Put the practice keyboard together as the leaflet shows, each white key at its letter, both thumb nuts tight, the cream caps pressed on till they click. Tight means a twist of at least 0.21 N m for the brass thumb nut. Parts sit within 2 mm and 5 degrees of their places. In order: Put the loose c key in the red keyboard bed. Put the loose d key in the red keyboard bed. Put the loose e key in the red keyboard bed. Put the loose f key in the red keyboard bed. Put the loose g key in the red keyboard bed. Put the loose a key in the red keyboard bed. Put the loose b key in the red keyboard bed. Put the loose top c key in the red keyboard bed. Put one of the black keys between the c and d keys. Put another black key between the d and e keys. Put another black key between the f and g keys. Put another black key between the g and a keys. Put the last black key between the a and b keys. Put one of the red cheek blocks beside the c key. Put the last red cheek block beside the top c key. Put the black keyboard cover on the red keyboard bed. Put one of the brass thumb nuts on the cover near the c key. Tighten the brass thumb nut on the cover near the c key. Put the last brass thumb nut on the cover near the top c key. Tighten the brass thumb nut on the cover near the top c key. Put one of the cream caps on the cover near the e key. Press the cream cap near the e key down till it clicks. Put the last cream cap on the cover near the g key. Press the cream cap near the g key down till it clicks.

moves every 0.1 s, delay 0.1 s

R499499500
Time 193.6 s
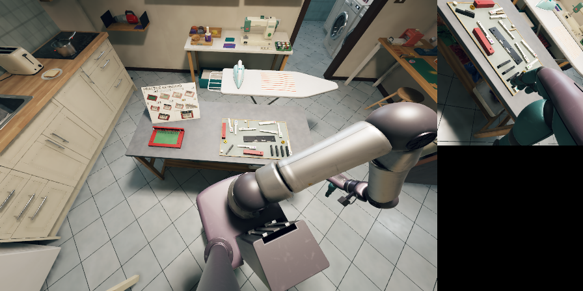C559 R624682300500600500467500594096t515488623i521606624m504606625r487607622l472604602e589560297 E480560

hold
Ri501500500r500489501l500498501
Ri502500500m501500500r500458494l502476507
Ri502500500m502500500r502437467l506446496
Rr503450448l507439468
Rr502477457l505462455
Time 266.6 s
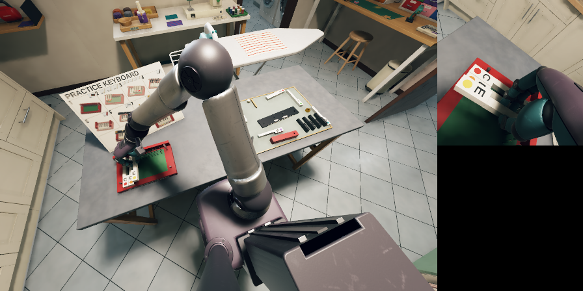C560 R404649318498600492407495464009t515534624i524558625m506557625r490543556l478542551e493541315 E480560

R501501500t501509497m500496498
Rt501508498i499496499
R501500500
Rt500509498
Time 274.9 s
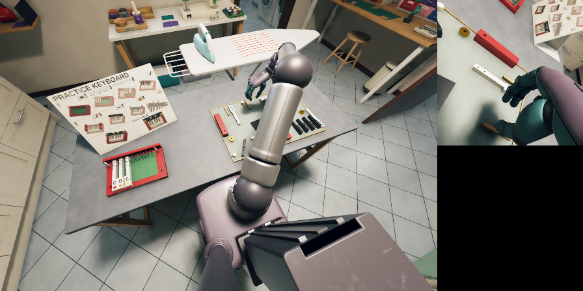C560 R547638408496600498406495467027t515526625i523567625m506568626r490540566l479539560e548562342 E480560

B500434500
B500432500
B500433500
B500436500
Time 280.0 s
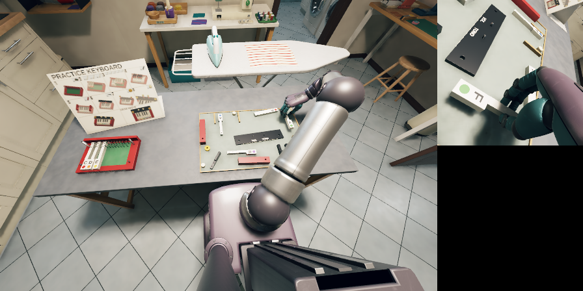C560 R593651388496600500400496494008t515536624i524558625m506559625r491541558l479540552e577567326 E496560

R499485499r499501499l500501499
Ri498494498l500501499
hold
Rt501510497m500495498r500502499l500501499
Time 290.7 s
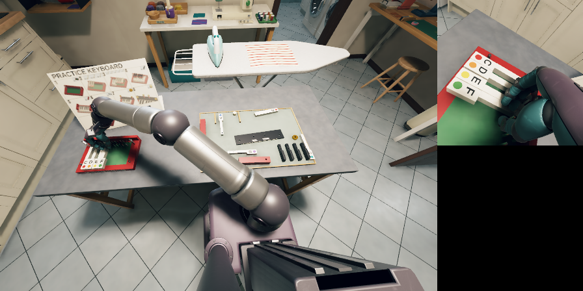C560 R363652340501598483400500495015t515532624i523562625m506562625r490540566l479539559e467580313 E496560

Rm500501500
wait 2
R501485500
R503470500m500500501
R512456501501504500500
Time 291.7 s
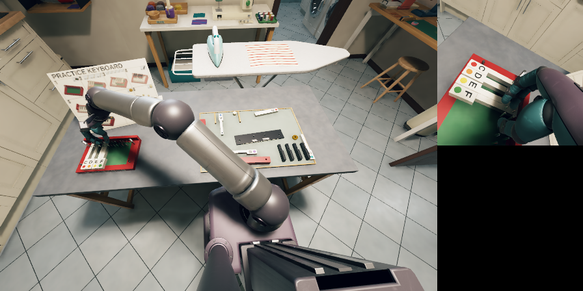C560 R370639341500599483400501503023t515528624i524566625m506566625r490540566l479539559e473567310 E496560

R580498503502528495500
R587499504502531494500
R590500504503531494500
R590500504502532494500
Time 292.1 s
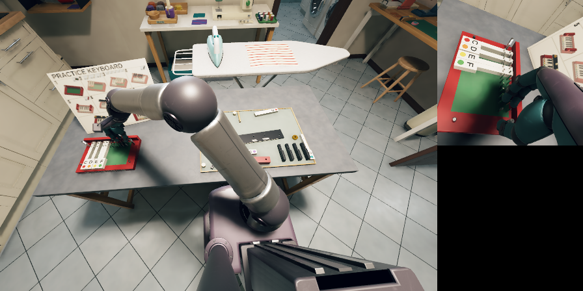C560 R394637342500599485406506533026t515526624i524568625m506568625r490540566l479539559e487546299 E496560

R590500504502532494500
R590500503502532495500e531474452
R590500503503532495500e529479453
R590500503503532495500
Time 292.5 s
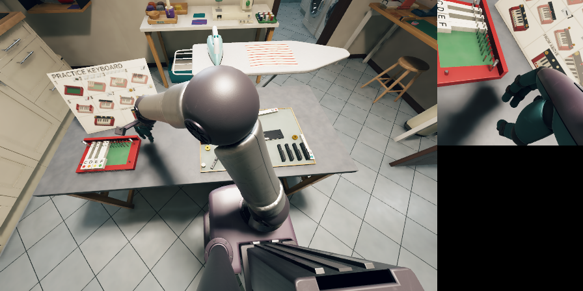C560 R423637343501599487424509565027t515526624i524568625m506568625r490540566l479539559e500534285 E496560

R590500504502532495500
R589500504502532495500
R589501504502532495500
R589501504503532495500
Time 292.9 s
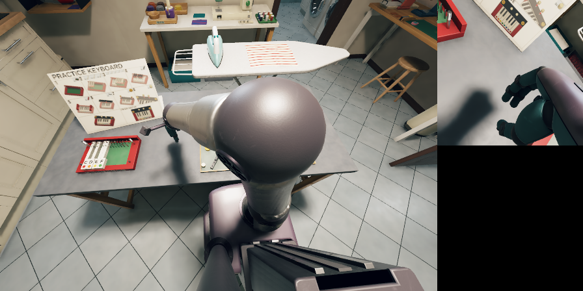C559 R456637344500599489457510590027t515526624i524568625m506568625r490540566l479539559e513528269 E496560

R589500505503533495500e535494484
R589500505502533495500e550494498
R589501505502533495500e565495511
R590501506503532495500e568498514
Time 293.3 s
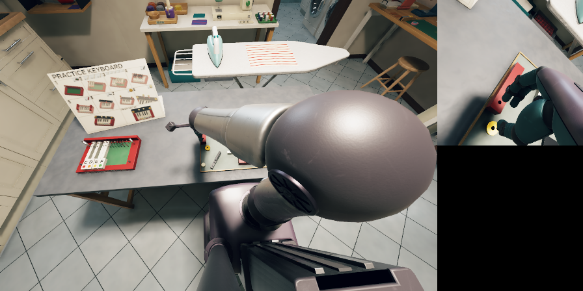C559 R485638345501600490493510599027t515526624i524568625m506568625r490540566l479539559e528526267 E496560

R590500506504532495500e561502508
R590499507504533495500e548504499
R590500506504533496500e530504492
R589501506504533496500e511501489
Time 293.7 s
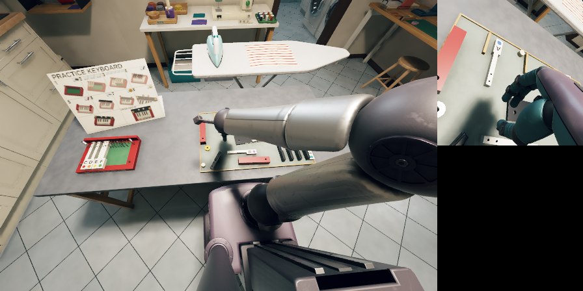C559 R510639346501600492525508597027t515526624i524568625m506568625r490540566l479539559e544526268 E496560

R590502506504533496500e494499490
R589503505503533496500e477497495
R588505505503532496500
R585504505503531497500
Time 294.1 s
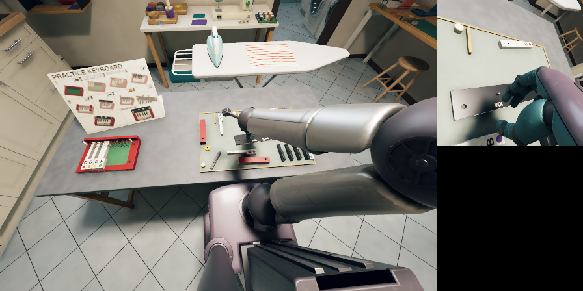C559 R542640347501600495562503578027t515526624i524568625m506568625r490540566l479539559e542526265 E496560

R582504505503530497500
R580503506503529497500e416511555
R581504506503529497500e435518571
R583505506503530497500e462522578
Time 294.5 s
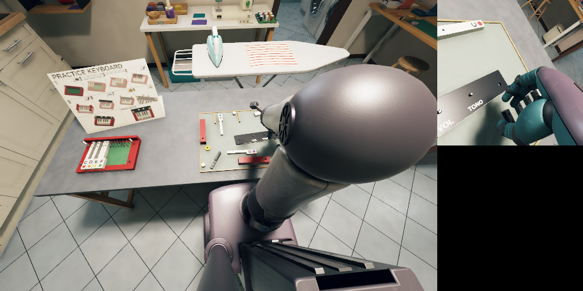C559 R569642348502600497585500553027t515526624i524568625m506568625r490540566l479539559e517528280 E496560

R586506505503531498500e489524579
R586507505503531498500e511524574
R576507503502527499500e521521562
R561505502502522499500e522518547
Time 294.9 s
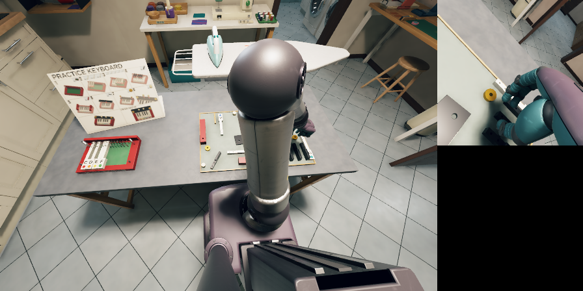C560 R596644350503600499598497521027t515526624i524568625m506568625r490540566l479539559e517535304 E496560

R538503500
R519501499501507499500
hold
hold
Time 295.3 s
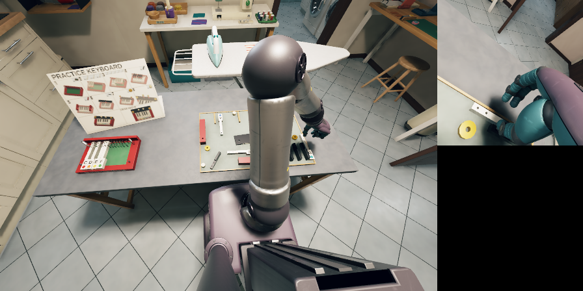C560 R609645350503600499600497506027t515526624i524568625m506568625r490540566l479539559e521538311 E496560

hold
hold
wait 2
R499500499
hold
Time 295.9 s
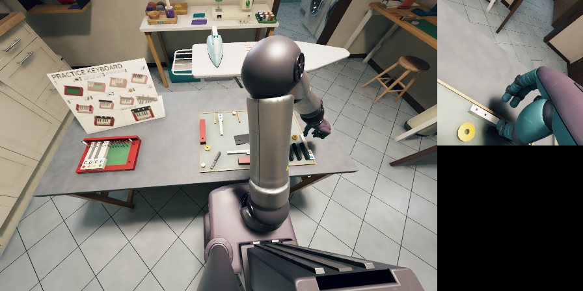C560 R609645350504600499600496505027t515526624i524568625m506568625r490540566l479539559e520539311 E496560

hold
hold
R500508499
R500516499501500500500
R501522499
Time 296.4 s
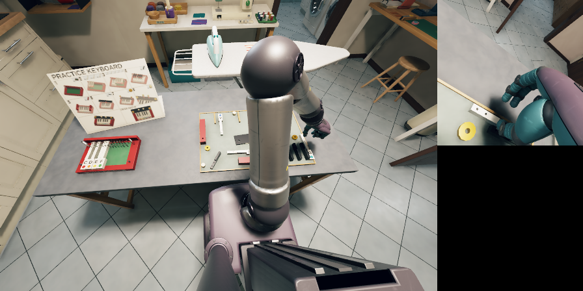C560 R609646350504600500600496505027t515526624i524568625m506568625r490540566l479539559e520539312 E496560

R501522499
R501520499
R500519499
R500518499
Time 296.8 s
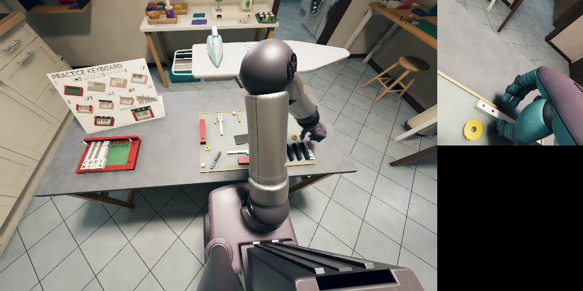C560 R609654350504600500600496505027t515526624i524568625m506568625r490540566l479539559e521543319 E496560

R500517498t500505500i500495500m500494500
R500512499i500490500m500490500
R500507499t500505500m500495500
Rt500504500i499495500m500495500
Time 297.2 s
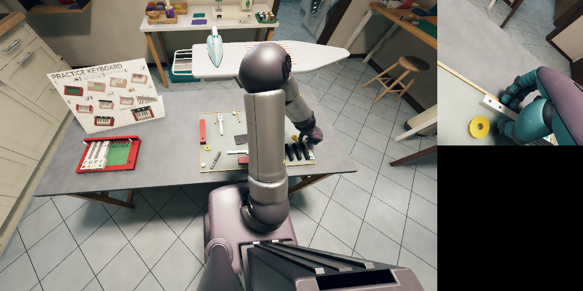C560 R609659350504600500600496505018t515530624i524563625m506563626r490540566l479539559e521546322 E496560

Rt500504500i499498500
Rt500504500i500499500
R500500500t500504498i500498499m500498498
R500499504t501512496i499494498m500494497r500500498l500501498
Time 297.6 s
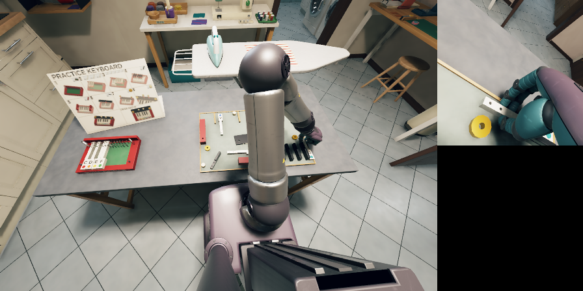C560 R609659350504600500600496505010t515533625i524558625m506559626r490540566l479539559e521546323 E496560

R500499509t502517494i498492497m499492496r500500497l501500497
R500499513l501501497
R499500514t501512496i499494498m500494497
R499500510t500504499i500498499m501498499r500500501l500500501
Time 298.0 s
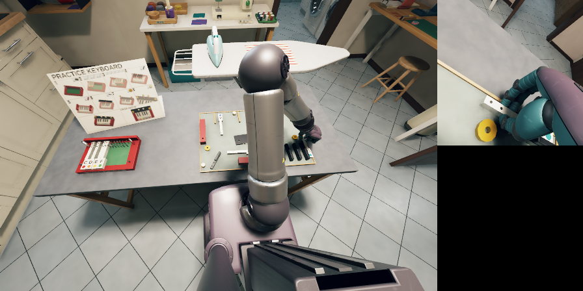C560 R609659353504600500600496505008t515535624i523557625m506558625r490540563l479540556e521547323 E496560

Rt500498500i500501500m501501500
Rt500497500i500503500m500503500
Rl500500501
hold
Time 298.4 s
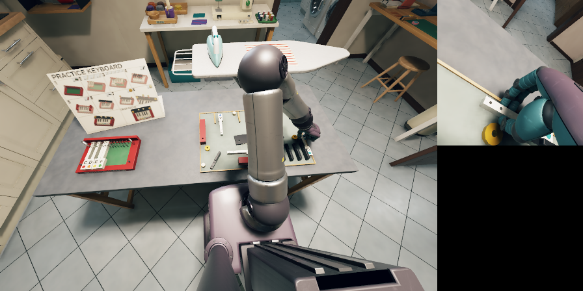C560 R608659355504600500600496505013t515532624i523560625m507560625r490540564l479539558e521548324 E496560

Rt500499500
hold
R501498499
R501490499
R501480499
R500471496i500502500m500502500r500500501
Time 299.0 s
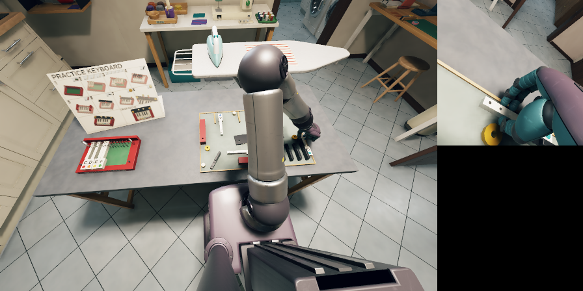C560 R609658355504600500600496505014t515531624i524560625m507561625r490540564l479539558e521546322 E496560

R500468493l500500501
R501470487i500502500r500500502
R501476483
R501485485499500500500
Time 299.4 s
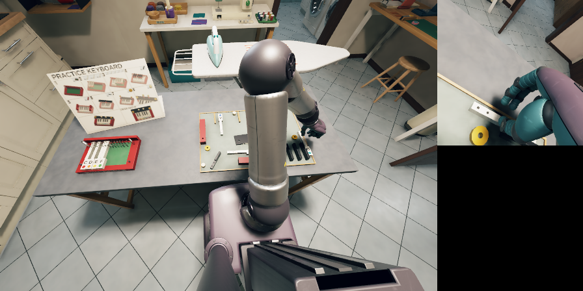C560 R609649354504600500600496505016t515531624i524562625m507563625r490540565l478539559e520542316 E496560

hold
hold
R500499499
hold
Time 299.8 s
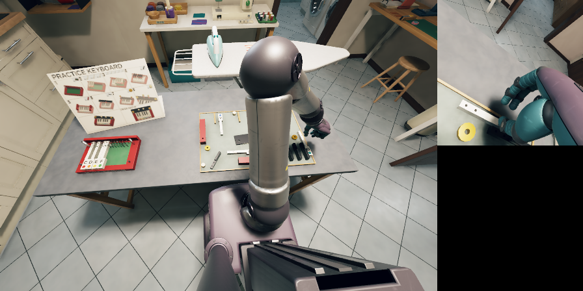C560 R609645350504600499600496506016t515531624i524563625m507563625r490540566l478539559e520539312 E496560

hold
R499510499501498500500t500495500i500505500m500505500
R499520498501497500500
R498527498501497500500
R499527499t500498501
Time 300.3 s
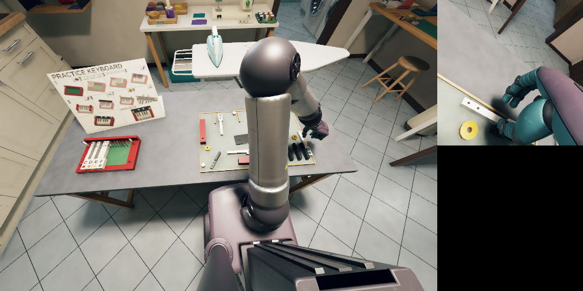C560 R608650350504600500600496508025t515527624i524567625m507567625r490540566l478539559e520541315 E496560

R500526499
R500524498t500506500i500496500m500495500
R500517498i500490501m500490501
R500509499t500506500m500493501
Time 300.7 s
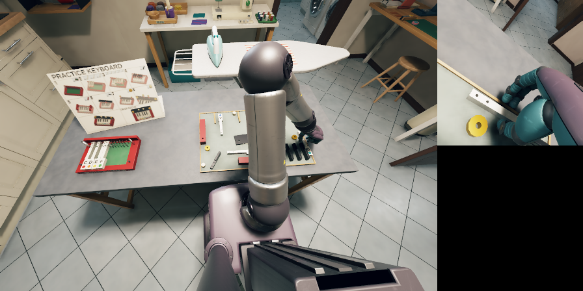C560 R608657350504600500600496509021t515529624i524565625m507565625r490540566l478539559e521544320 E496560

Rt500504500i500495500m500495500
Rt500504500i500498499m500497499
Rt500502499i500497499
R500500499t501508497i499494498m499495497r500500498l501500499
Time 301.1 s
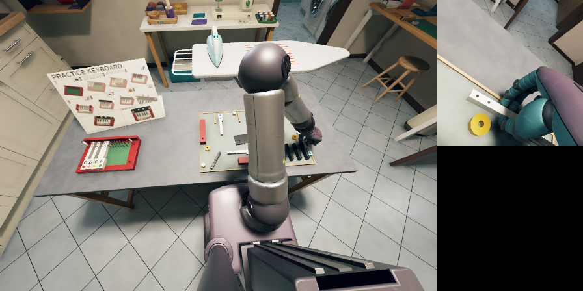C560 R608659350504600501600496509010t515533625i524558625m507559626r490540566l478539559e521546322 E496560

Rt502513495i498491497m499493496r500500497l501500497
R500500499i499493498m499493497
Rt502515495i499492497r500500497
R500497499t502516495i499491497m500493497r500500497l500500498
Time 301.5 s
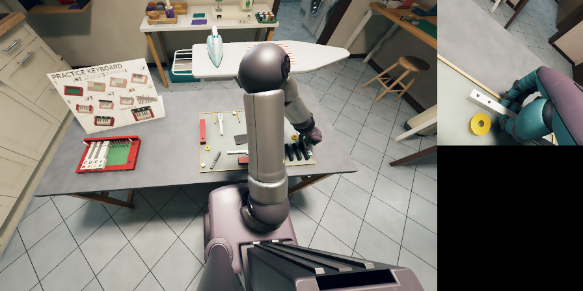C560 R608659350504600501600496509008t515534624i524557625m506557625r490540563l479540557e521546322 E496560

R500487500l500500498
R500476500t502515495i498492497r500500497l500501498
R501467500t501513495i498493497m499494497l500501498
R501465499t501512496i498493498m499494498r500501497l500501498
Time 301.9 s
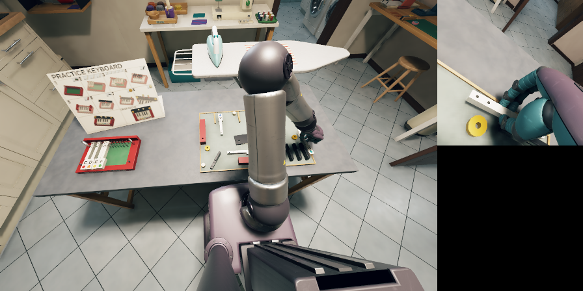C560 R608653350504600501600496509008t515534624i524556625m507557625r490540560l479540554e520542317 E496560

R501474499t501511497i498494498m499495498l500501498
Rt502512497r500501498l500501498
R500495499
Rt501511497i499494498r499501499
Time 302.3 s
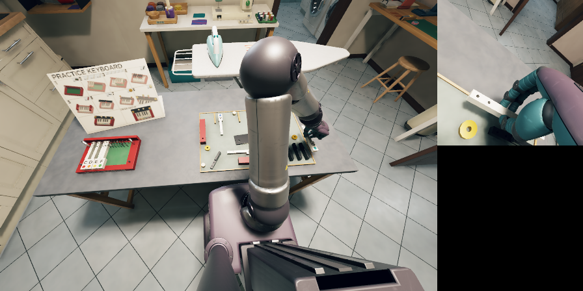C560 R608647350504600501600496509008t515534624i523556625m506557625r490541557l478541552e520539312 E496560

Rt501510497m500496498
Rt501509497r499501499
R493498499t501508497i500495498r500501499
R481496498e488495488
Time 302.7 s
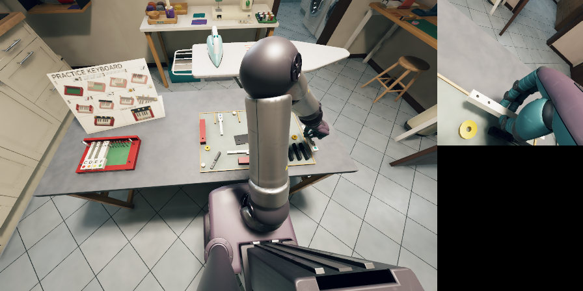C560 R608647350504600501600496509008t515534624i523556625m506557625r490542556l478542551e519539312 E496560

R461492497m500497499
R442489495t501511497i499495498m500496498
R427487494499501500500t501513496i498494498m500495498
R420486493t502514496i498493498
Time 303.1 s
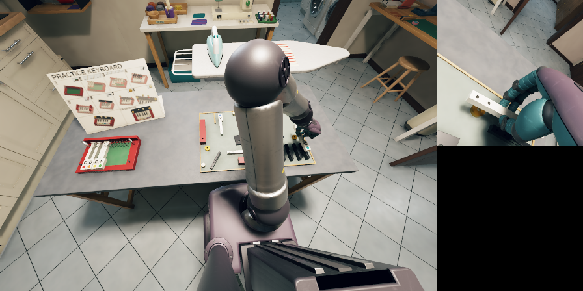C560 R592644350504600501600496508008t514534624i524556625m507558625r490543556l478542551e508537302 E496560

R417487493m499494498
R417488493
R417490493499501500500t501512496
R417491493t501510497m500495498e481500451
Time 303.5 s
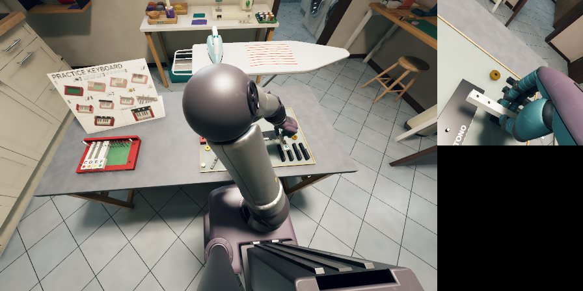C559 R564639348505600500600495507008t515534624i524556626m506557626r490543556l478542551e496536284 E496560

R416493493t501509498i499494498
R416494493499501501500t501508498m500496498
R416495493i499495498
R416496494499501501500t501508498i499496499m500497499
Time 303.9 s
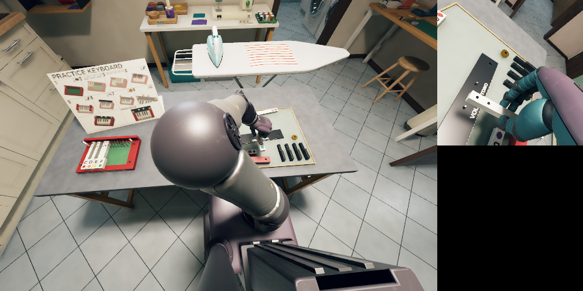C559 R540637347505600500600495506008t514533624i524556625m506557625r490543556l478542551e491537274 E496560

R415498494t501507498
R415499493499501501500
R415500493t501506498i499496498r500500501
R415500494499501501500t501505499i500497499m500498499l500500501
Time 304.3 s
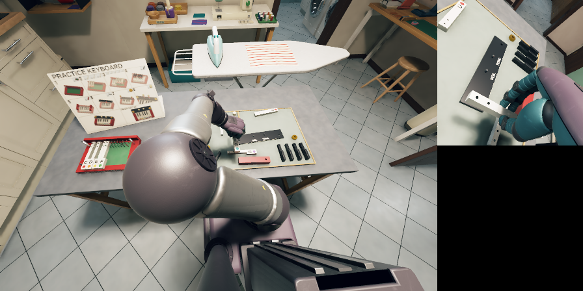C559 R513637345505600500600495505009t514533624i523556626m507558626r490543556l478542551e485541266 E496560

R415500494r500500502
R415500494499501501500t501507499l501499501
R415500494
R415500494499501501500t501505499
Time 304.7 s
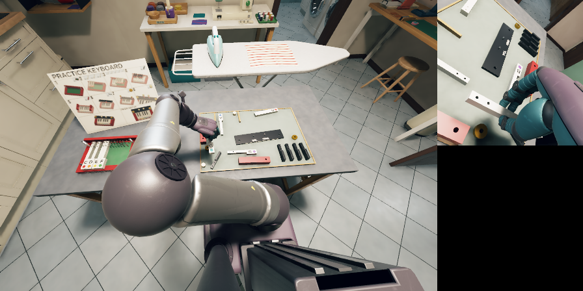C559 R485636344505600499600495504009t514533625i524556626m507558626r490542558l478541552e476547263 E496560

R415500494t501503499l500500501
R416500494498501501500t501502499i499498499m499498499r500499501l500500502
R423500494t501502499m499499499r500499502
R436501495t501502499r500499503l501499502
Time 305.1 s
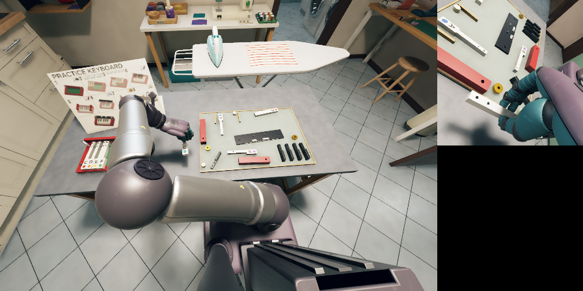C559 R457636342505600499600495503010t515532625i524556626m506558626r490542559l478541554e468556265 E496560

R456501497t501506498m500498499
R476501499t501510498i499496499m500497499r500500499l501500500
Rt502512497i499495498m500495498r500501497l500501498
Rt501512497i499493498
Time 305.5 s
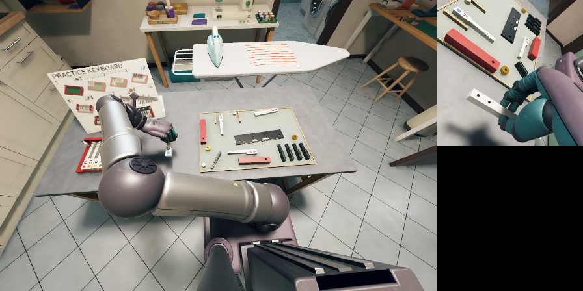C559 R443636342505600498600495503009t515534624i523557626m506558625r490542560l479540554e462563269 E496560

Rm500494498r500501497l500500498
Rt501510497m500495498l500501498
Rt501508498i499494498
Rt501507498i499495498m499497499
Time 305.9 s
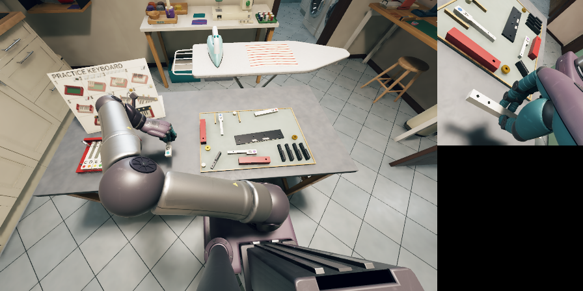C559 R442637342504600498600496503008t515534624i524556626m507557626r490542557l478542552e462563269 E496560

Rt501505498i499496498
Rt501505499i499497499m500498499r500500501l500499501
Rt501505499r500499502l500499502
Rt501508498i499496499m500497499
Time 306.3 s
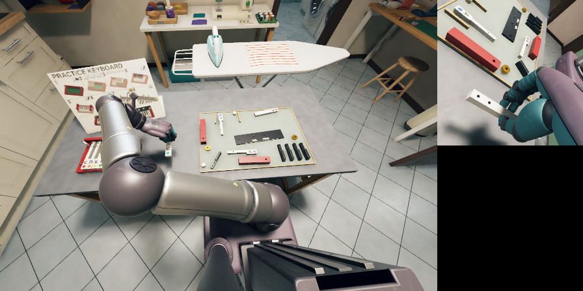C559 R442637342504600498600496503009t515532624i524556626m507557626r490542558l478541552e462563269 E496560

hold
Rt501506498m500498499
Ri499496499
Rt501505499i500497499 B500501500
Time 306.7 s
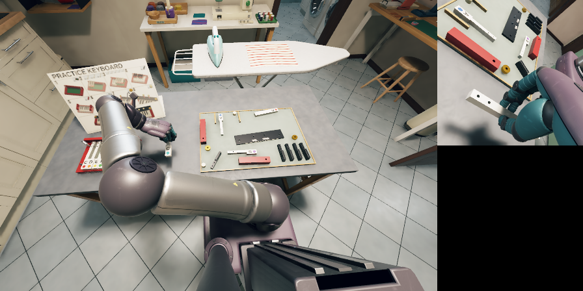C559 R442637342504600498600496503009t515533624i524556626m507557626r490541559l478541553e462563269 E496560

B500506500
Rt501507498i499496498 B500515500
Rt501506498 B500526500
Ri499497499 B500537500
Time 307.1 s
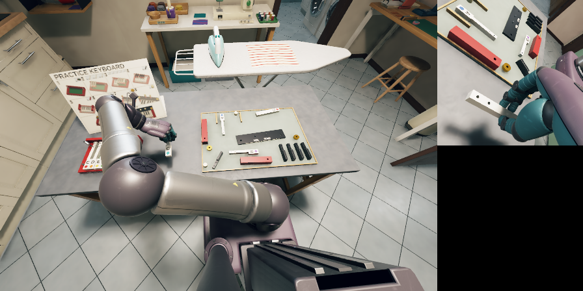C559 R442637342504600497600496503009t515533624i524556625m507558626r490541559l478541553e461564269 E496560

Rt501508498i499496499m499497499 B500547500
Rt501510498i499495499m499496499r499501499l501500499 B500554500
Rt501511497i499494498r499501498 B500559500
Rt501509498m500496498l500501498 B500562500
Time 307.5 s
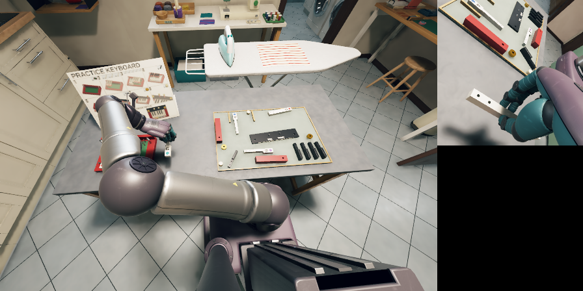C559 R442637342504600497600496503008t515533624i524556626m506557626r490542558l479541553e461564269 E496560

Rt501507498i499495498 B500564500
Rt501506499i499496499m500497499 B500564500
Rt501505499i499497499m500498499r500500501l501499501 B500561500
Rr500500502l501499502 B500556500
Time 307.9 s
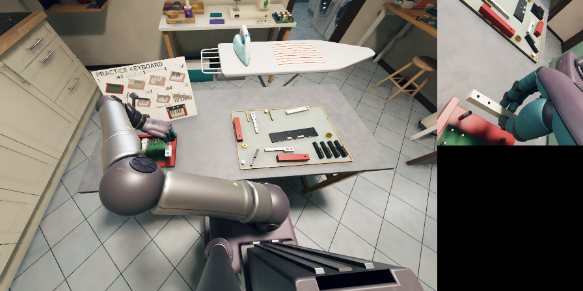C559 R442637342504600498600496503009t515533625i523556626m507557626r490542557l478541552e462563269 E496560

Rt500504499i500497499m500499499r500499503l501499502 B500549500
Rt500503499i500498499r500499503l500499502 B500541500
Rr500499503l500499502 B500532500
Rl500499502 B500521500
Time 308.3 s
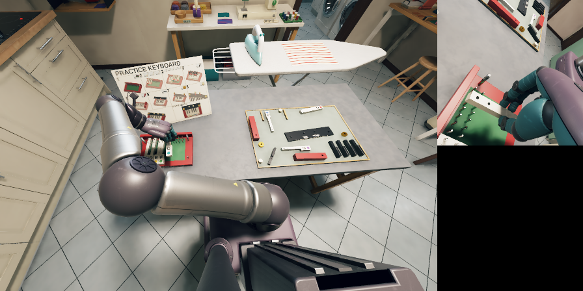C559 R443637342504600498600496503010t514532625i524556625m507558626r490541561l478540555e463563269 E496560

Rt501506498m500497499 B500510500
Rt501508498i499497499l501501500
Rt501509498r500501498l501501499
Ri499496499m499496499l501501498
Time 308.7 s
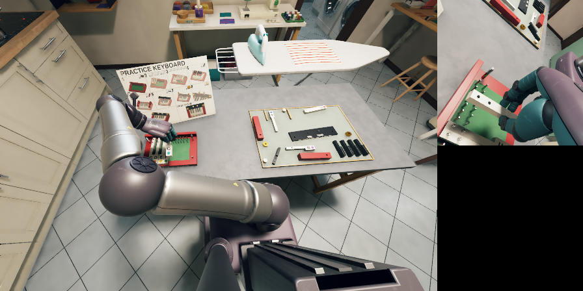C559 R443636342504600498600496503009t515533624i524556625m507558626r490541562l479540555e462563269 E496560

Rr500501497l500501498
Rt501506498r500501497l500501498
Rt501505499m500497499r500500498
Rt501504499i500497499m500498499r500499500
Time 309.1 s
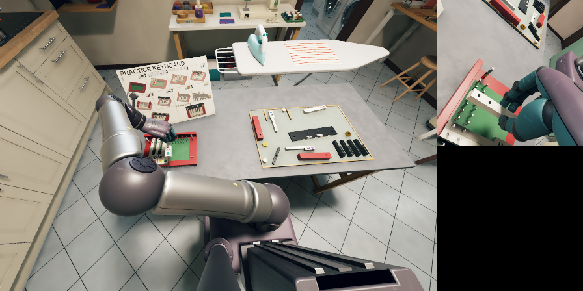C559 R442637342504600498600496503009t515533624i524556626m506557626r490542558l478541553e462563269 E496560

Rt501504499r500499502l500499502
Rt501503499i500498499r500499503
Rm500499499l501499503
Rr500500502
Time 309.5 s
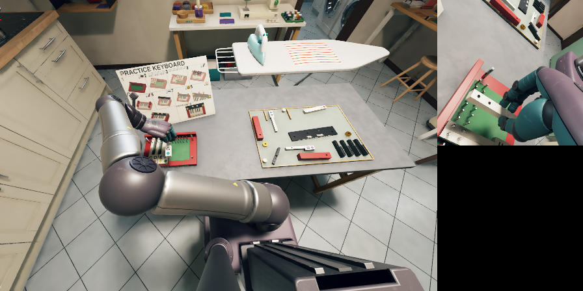C559 R442637342504600498600496503010t515532625i524556625m506557626r490541561l478540555e462563269 E496560

Rt500506499m500498499
Rt501508498i499497499m500497499
R500502499494502500500t501509498i499496499r500501498l500501498
R498507499488504499500t501507498r500500497
